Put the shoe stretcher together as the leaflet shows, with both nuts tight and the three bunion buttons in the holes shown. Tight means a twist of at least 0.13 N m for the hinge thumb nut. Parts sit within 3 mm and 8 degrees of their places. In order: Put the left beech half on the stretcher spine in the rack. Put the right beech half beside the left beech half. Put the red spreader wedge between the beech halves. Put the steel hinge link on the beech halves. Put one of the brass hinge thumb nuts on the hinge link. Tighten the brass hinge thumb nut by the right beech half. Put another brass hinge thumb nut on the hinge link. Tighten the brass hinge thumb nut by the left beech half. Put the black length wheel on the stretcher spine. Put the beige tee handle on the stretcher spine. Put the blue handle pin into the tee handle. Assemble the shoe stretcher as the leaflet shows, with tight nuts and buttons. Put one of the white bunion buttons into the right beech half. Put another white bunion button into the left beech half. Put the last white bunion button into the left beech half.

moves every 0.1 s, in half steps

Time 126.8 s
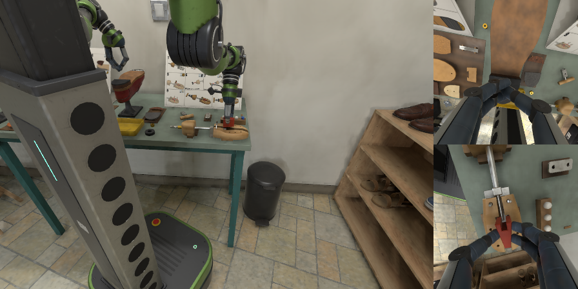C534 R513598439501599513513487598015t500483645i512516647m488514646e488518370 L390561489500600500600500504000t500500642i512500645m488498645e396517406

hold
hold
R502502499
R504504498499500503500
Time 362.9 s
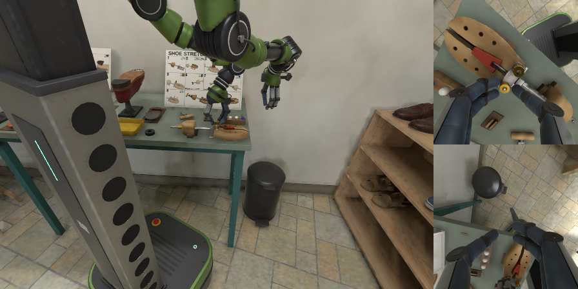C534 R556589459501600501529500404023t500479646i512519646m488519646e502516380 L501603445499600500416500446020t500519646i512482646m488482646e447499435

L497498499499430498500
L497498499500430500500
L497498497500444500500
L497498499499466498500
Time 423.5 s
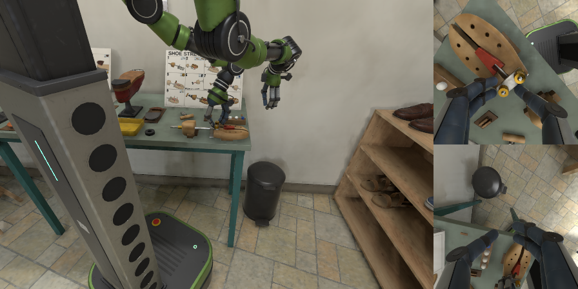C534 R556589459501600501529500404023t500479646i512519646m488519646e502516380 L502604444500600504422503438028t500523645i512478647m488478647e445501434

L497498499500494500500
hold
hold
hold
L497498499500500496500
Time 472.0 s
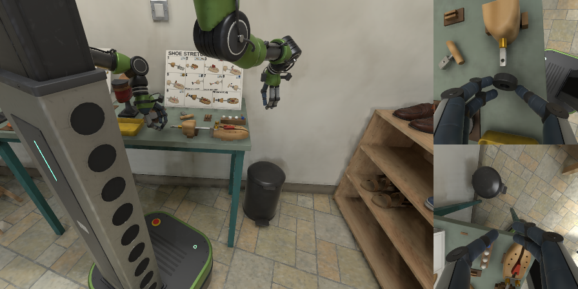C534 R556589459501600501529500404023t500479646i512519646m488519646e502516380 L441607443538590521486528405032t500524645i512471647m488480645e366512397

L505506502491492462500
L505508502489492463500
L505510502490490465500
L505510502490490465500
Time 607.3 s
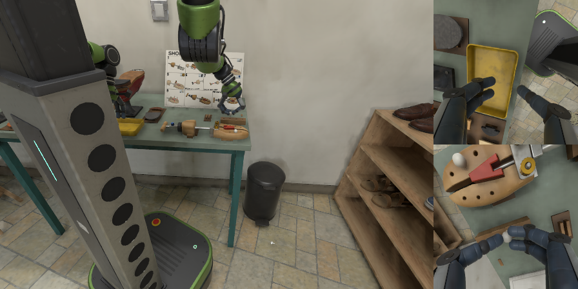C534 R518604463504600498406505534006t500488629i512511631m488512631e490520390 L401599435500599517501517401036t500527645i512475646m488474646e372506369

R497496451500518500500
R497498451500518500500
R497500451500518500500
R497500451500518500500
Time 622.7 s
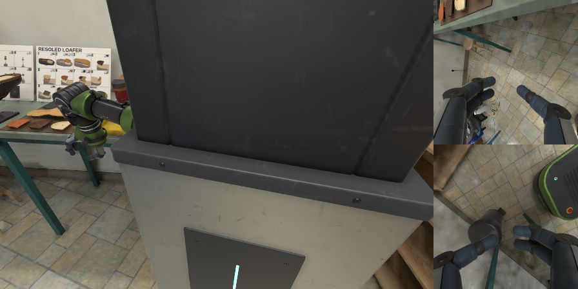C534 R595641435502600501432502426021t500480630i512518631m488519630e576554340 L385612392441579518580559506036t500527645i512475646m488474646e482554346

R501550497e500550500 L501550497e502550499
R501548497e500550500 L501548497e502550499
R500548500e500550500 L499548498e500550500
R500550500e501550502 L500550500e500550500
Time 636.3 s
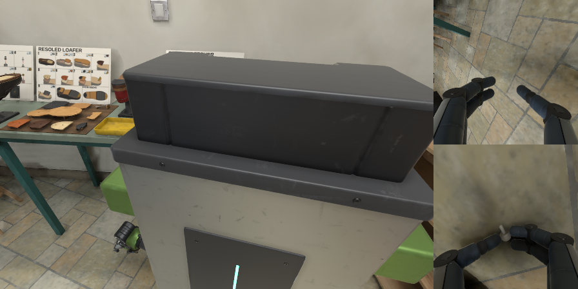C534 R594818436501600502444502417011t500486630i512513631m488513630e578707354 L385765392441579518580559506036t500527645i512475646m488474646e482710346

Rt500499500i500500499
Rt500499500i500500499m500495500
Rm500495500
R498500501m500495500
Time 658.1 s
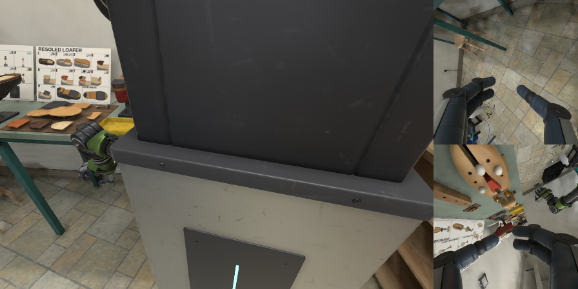C534 R524579441413546516469471409020t500481630i512518631m488517630e574588339 L385640392441579518580559506036t500527645i512475646m488474646e482588346

R501450497e501450497 L499450498e500450500
R501446497e500450500 L501446497e500450500
R501450497e500450500 L501448497e500450500
R501450497e499450498 L501450497e500450500
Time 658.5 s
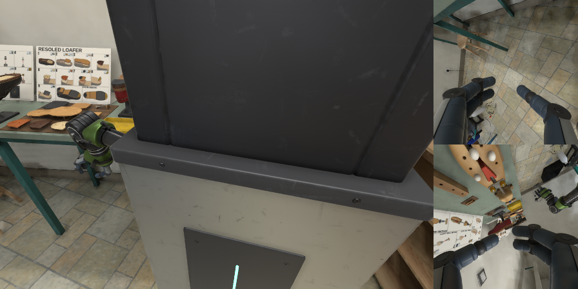C534 R524570441413546516469471409020t500481630i512518631m488517630e574579339 L385631392441579518580559506036t500527645i512475646m488474646e482579346

R501448497e499450498 L501450497e500450500
R501448497e499450498 L501450497e500450500
R501450497e499450498 L500450500e500450500
R501450497e499450498 L500448500e500450500
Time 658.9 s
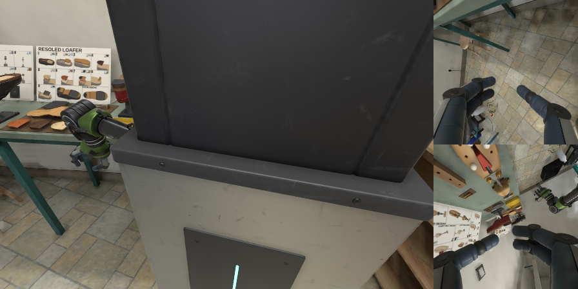C534 R524561441413546516469471409020t500481630i512518631m488517630e574570339 L385622392441579518580559506036t500527645i512475646m488474646e482570346

R501448497e500450500 L499446498e500450500
R501448497e500450500 L501448497e500450500
R501448497e500450500 L501450497e500450500
R501450497e499450498 L501452497e500450500
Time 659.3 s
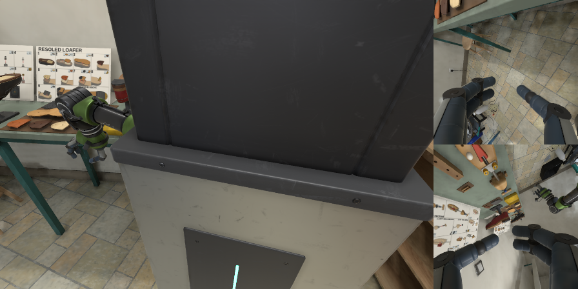C534 R524552441413546516469471409020t500481630i512518631m488517630e574561339 L385613392441579518580559506036t500527645i512475646m488474646e482561346

R501448497e500450500 L501448497e500450500
R501450497e499450498 L501450497e500450500
R501450497e499450498 L501448497e500450500
R501448497e499450498 L501450497e500450500
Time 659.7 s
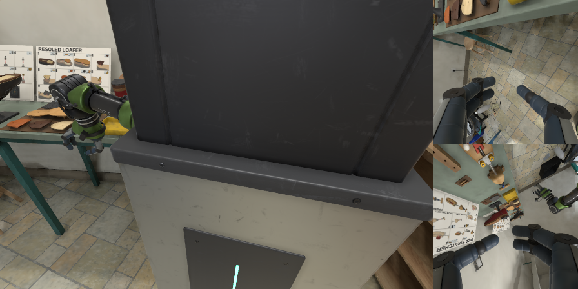C534 R524543441413546516469471409020t500481630i512518631m488517630e574552339 L385604392441579518580559506036t500527645i512475646m488474646e482552346

R501448497e499450498 L499448498e500450500
R499448498e500450500 L499448498e500450500
R499452498e499450498 L499450498e500450500
R501456497e500450496 L501458497e500450500
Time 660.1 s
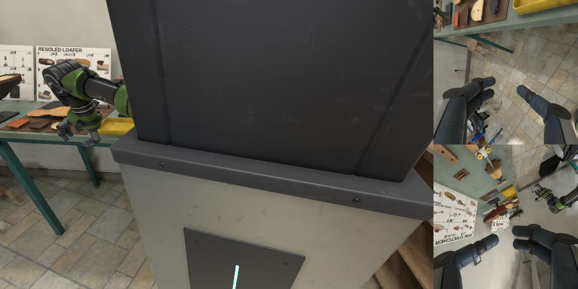C534 R524534441413546516469471409020t500481630i512518631m488517630e574543339 L385595392441579518580559506036t500527645i512475646m488474646e482543346

R501466497e501456493 L501466497e500454500
R501474497 L501476497
Re500484496 L501484497e500484500
hold
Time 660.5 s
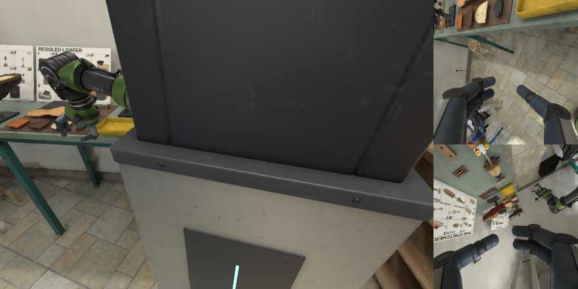C534 R524530441413546516469472409020t500481630i512518631m488517630e574537339 L385591392441579518581559506036t500527645i512475646m488474646e482537346

hold
hold
hold
R501510497502498495500t500501500i500499500m500499500
R501524497503496488500
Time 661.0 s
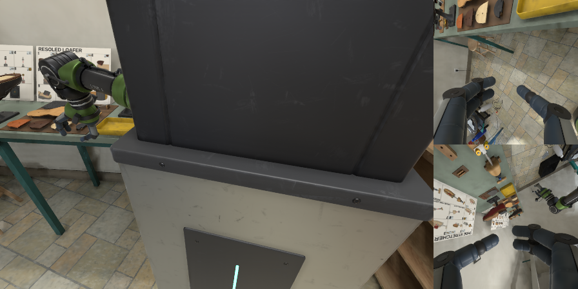C534 R524531441413546516469472409019t500481630i512518631m488517630e574537338 L385591392441579518580559506036t500527645i512475646m488474646e482536346

R501542497504494480500
R500552496504490476500
R500564496505488469500
R503572497506486466500
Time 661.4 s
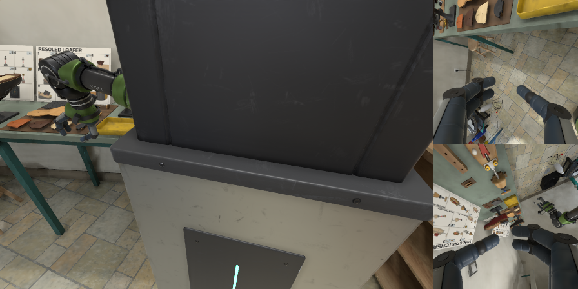C534 R524540441419558512470479407018t500482630i512517631m488517630e574537338 L385591392441579518580559506036t500527645i512475646m488474646e482536346

R504574498507484464500
R504574500507484464500
R504570500507482464500
R504568498508482465500
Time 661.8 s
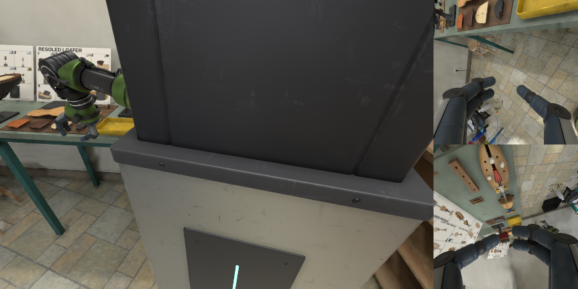C534 R525554441433574508477489403018t500482630i512517631m488517630e573537339 L385591392441579518580559506036t500527645i512475646m488474646e482536346

R501566497508482465500
R498568496508480465500
R498566496506480466500
R498566496506480466500
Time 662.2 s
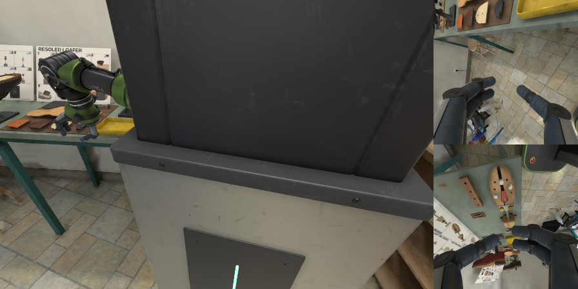C534 R525567441450587504487497401018t500482630i512517631m488517630e572537339 L385591392441579518580559506036t500527645i512475646m488474646e482536346

R501566497507480468500
R502564495507478468500
R503564497507478468500
R503562497507478468500
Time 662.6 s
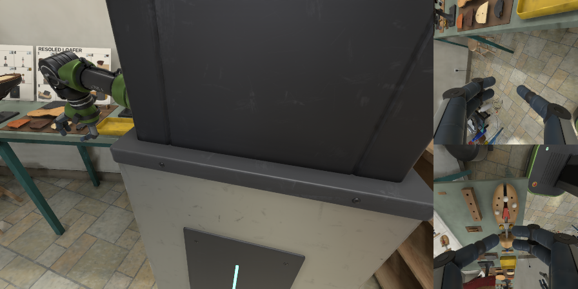C534 R526579441468595502501502400018t500482630i512517631m488517630e571536340 L385591392441579518580559506036t500527645i512475646m488474646e482536346

R500560496507476468500
R498558496507476468500
R498560496507476468500
R499562498506476471500
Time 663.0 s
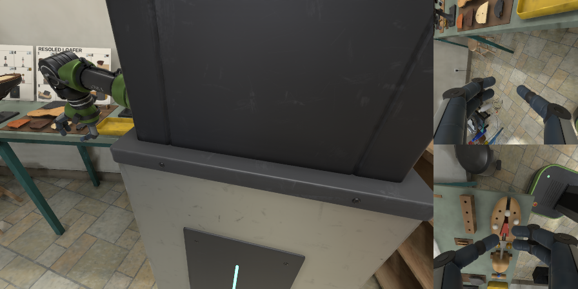C534 R526590441488599502516504401018t500482630i512517631m488517630e569536342 L385591392441579518580559506036t500527645i512475646m488474646e482536346

R501564497505480478500
R501564497504486485500
R501558497503494492500
R502548499
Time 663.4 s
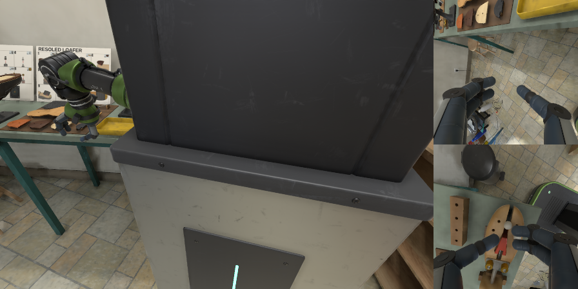C534 R526602441499600504526504404018t500482630i512517631m488517630e567536343 L385591392441579518580559506036t500527645i512475646m488474646e482536346

R502528499
hold
hold
hold
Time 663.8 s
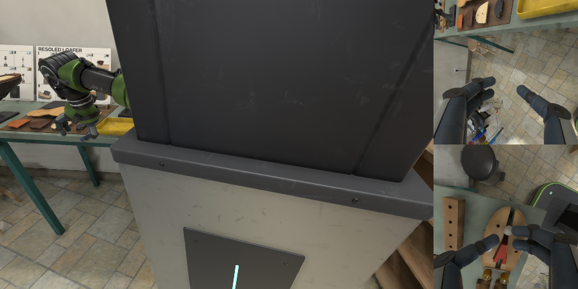C534 R526606441499600504526505404018t500482630i512517631m488517630e567535344 L385591392441579518580559506036t500527645i512475646m488474646e482536346

R503500497
hold
R503504497
R503506497
R503508497
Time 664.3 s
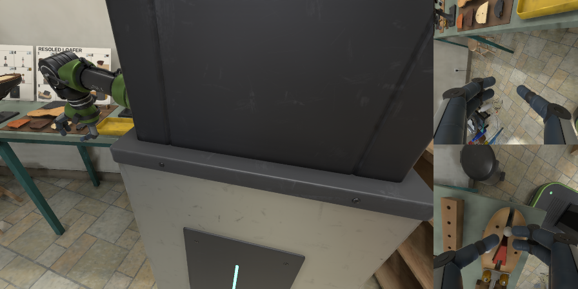C534 R526606441499600504526505404018t500482630i512517631m488517630e567535344 L385591392441579518580559506036t500527645i512475646m488474646e482536346

R503510497
R501510497
R501508497
R501506497
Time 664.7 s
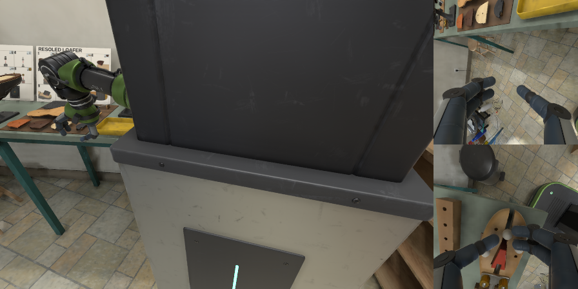C534 R526608441499600504526504404018t500482630i512517631m488517630e567535344 L385591392441579518580559506036t500527645i512475646m488474646e482536346

R501504497
hold
R499502498
hold
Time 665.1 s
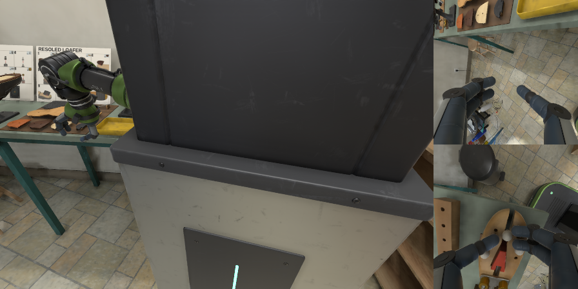C534 R526609440499600504526505404018t500482630i512517631m488517630e567535344 L385591392441579518580559506036t500527645i512475646m488474646e482536346

R501502497
R501502497
hold
R501502497
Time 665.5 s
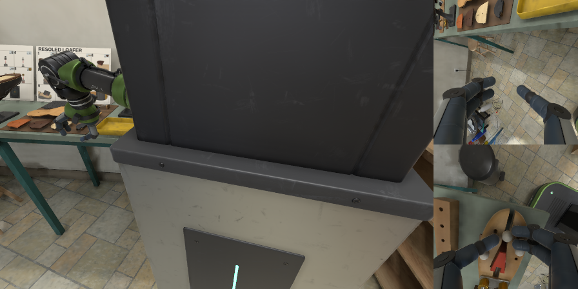C534 R526610440499600504526505404018t500482630i512517631m488517630e567535344 L385591392441579518580559506036t500527645i512475646m488474646e482536346

hold
hold
R501500497
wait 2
Rt500504500i500496500m500496500
Rt500505500i500495500m500495500
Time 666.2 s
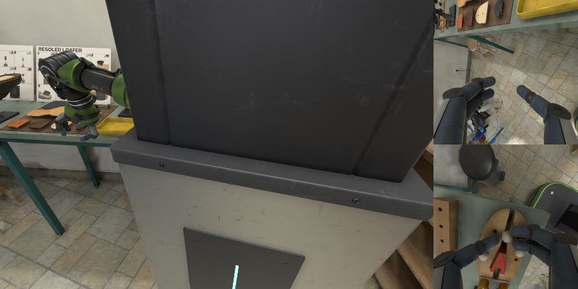C534 R526610440499600504526505404017t500483630i512516631m488516630e567535344 L385591392441579518580559506036t500527645i512475646m488474646e482536346

Rt500505500i500495500
Rt500505500i500495500m500495500
Rt500505500i500495500m500495500
Rt500501500i500499500m500499500
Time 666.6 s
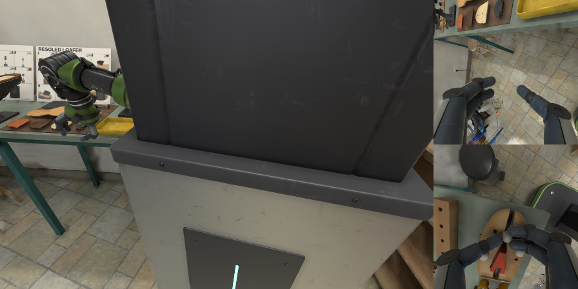C534 R526610440499600505526505404007t500487630i512511631m488511631e567535344 L385591392441579518580559506036t500527645i512475646m488474646e482536346

Rt500502498i500499499m500499499
Rt500504496i500497497m500497497
Rt500505496
Ri500496498
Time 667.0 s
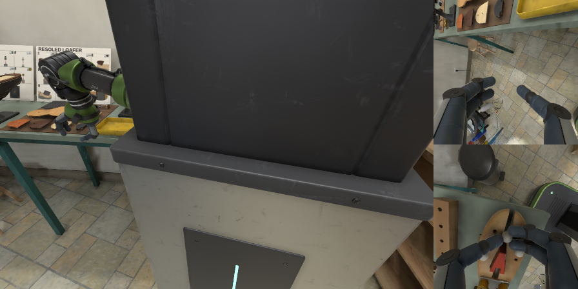C534 R526610440499600504526505404006t500488628i512511630m488511630e567535344 L385591392441579518580559506036t500527645i512475646m488474646e482536346

Rt500504498m500496498
Rt500504499
hold
hold
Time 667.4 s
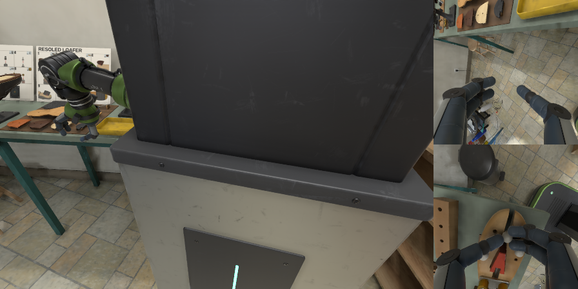C534 R526610440499600504526505404006t500489629i512511631m488511630e567535344 L385591392441579518580559506036t500527645i512475646m488474646e482536346

hold
hold
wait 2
R501496497
R501492497
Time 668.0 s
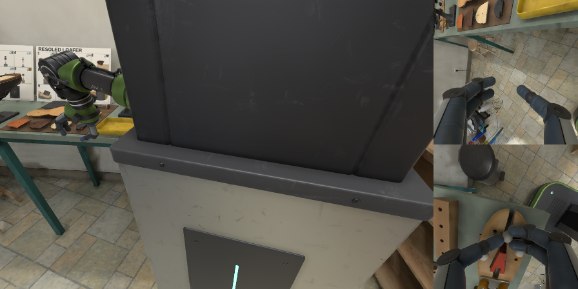C534 R526610440499600504526504404006t500489629i512512631m488511630e567535344 L385591392441579518580559506036t500527645i512475646m488474646e482536346

R502488499
R502484499
R502482499
R500480500i500496497m500496498
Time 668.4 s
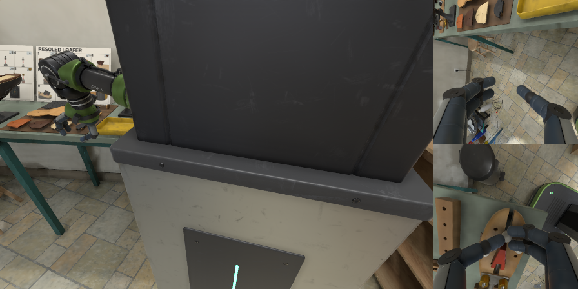C534 R526608440499600504526504404003t500490628i512511630m488510630e567536344 L385591392441579518580559506036t500527645i512475646m488474646e482536346

R502482504500504500500
R503486505500508500500t500502500
R503492512500514500500
R504496518500516500500
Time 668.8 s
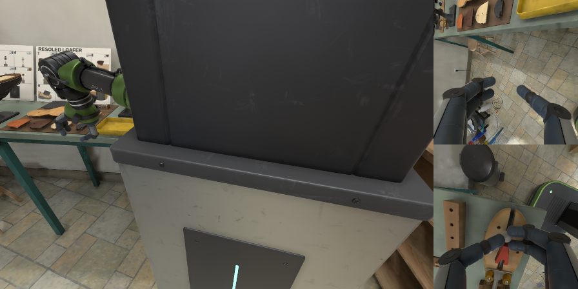C534 R527605442499600504522504403003t500490629i512510630m488510630e567535345 L385591392441579518580559506036t500527645i512475646m488474646e482536346

R504500518500516500500i500496498
R505502515500514500500
R504502509502510499500
hold
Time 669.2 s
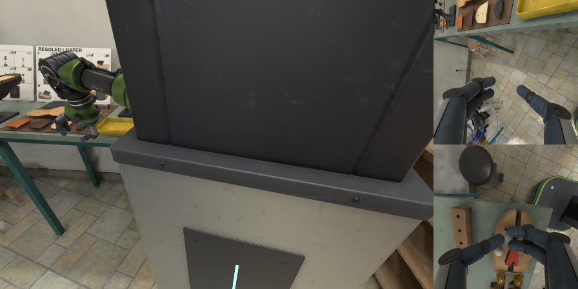C534 R527606445500600504513504401003t500490629i512510630m488510630e566534348 L385591392441579518580559506036t500527645i512475646m488474646e482536346

R502500499
R501500497500500500500
hold
L502500499
hold
R502498499498500501500
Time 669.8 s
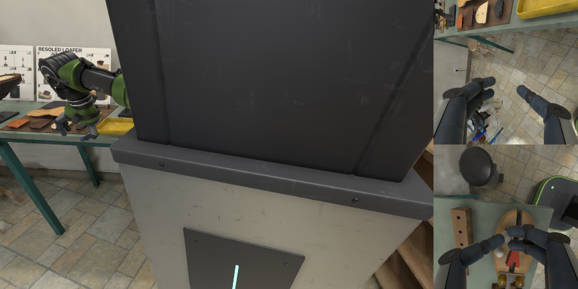C534 R527606445500600505513505401003t500490629i512510630m488510630e565534348 L385591392441579518580559506036t500527645i512475646m488474646e482536346

R502498499493500499500 L501498497
R502498499485500496500
R500498500480500496500
R500498500480500496500
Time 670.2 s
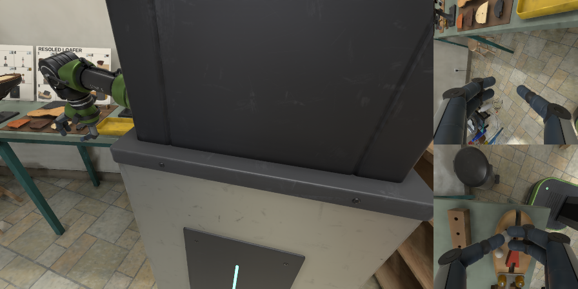C534 R528606445501600497513497401003t500490629i512510630m488510630e564533352 L385591392441579518580559506036t500527645i512475646m488474646e482536346

R499498498486500498500
R501498497
R501498497497500499500
hold
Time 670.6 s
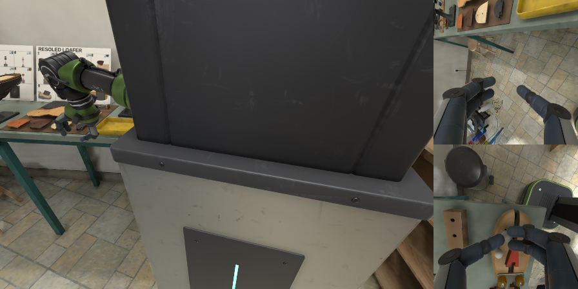C534 R527606445503600491513490401003t500490629i512510630m488510630e563532355 L385591392441579518580559506036t500527645i512475646m488474646e482536346

hold
R501500497
R499502498
hold
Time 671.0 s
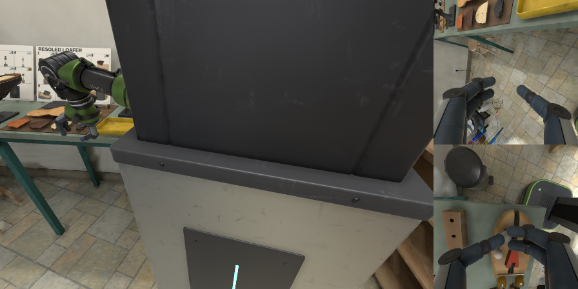C534 R527606445503600490512490401003t500490629i512510630m488510630e563532355 L385591392441579518580559506036t500527645i512475646m488474646e482536346

hold
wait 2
R504500498 L501500497
R504502498
L501502497
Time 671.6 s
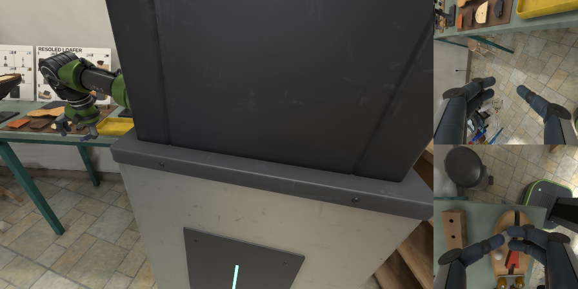C534 R528607445503600490513490401003t500490629i512510630m488510630e563532355 L385591392441579518580559506036t500527645i512475646m488474646e482536346

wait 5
L502498499
hold
hold
hold
R498498496t500502499i500495497
hold
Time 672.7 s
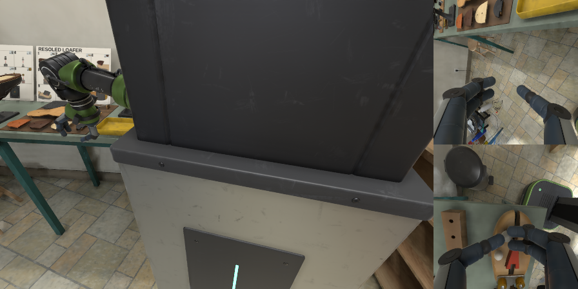C534 R527607445503600491512490401003t500490629i512510630m488510630e562532355 L385592392441579518580559506036t500527645i512475646m488474646e482536346

hold
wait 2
R503500497
R501502497e502508499 L501502497e500506500
R501504497 L501504497
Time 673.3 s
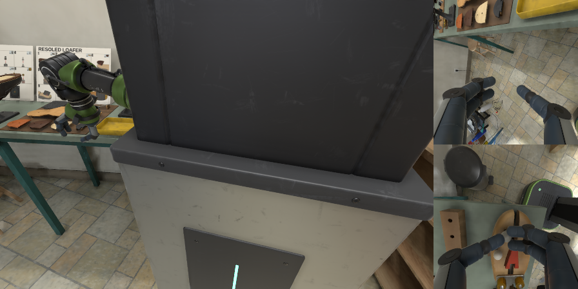C534 R527607445503600491513490401003t500490629i512510630m488510630e562532355 L385592392441579518580559506036t500527645i512475646m488474646e482536346

R502506499 L501506497
R502506499t500503499m500498499e500508500 L501504497e500508500
R502506499 L501506497
hold
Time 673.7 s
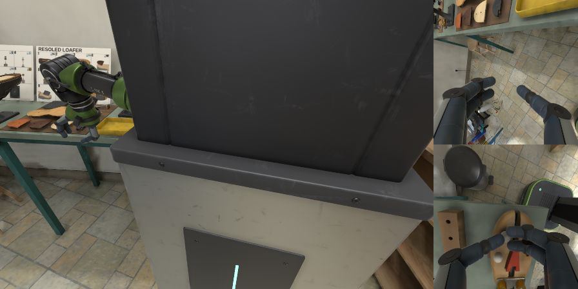C534 R527609445503600491513490401002t500490629i512509630m488509629e562534355 L385593392441579518580559506036t500527645i512475646m488474646e482538346

hold
hold
Rt500501499i500498499m500499500
Rt500499500i500501500m500501500
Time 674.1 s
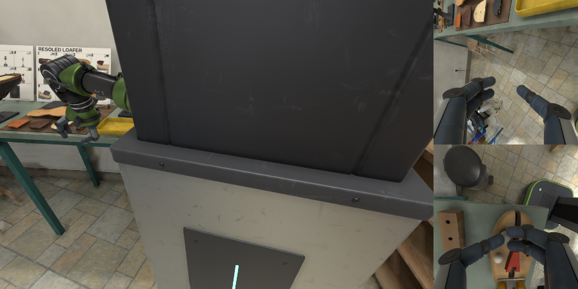C534 R527609445503600491513490401002t500490629i512509630m488509630e562534355 L385593392441579518580559506036t500527645i512475646m488474646e482538346

Rt500498500i500502500m500502500
Rt500497500i500503500m500503500
Rt500495500i500505500m500505500
Rt500494500i500506501m500506501
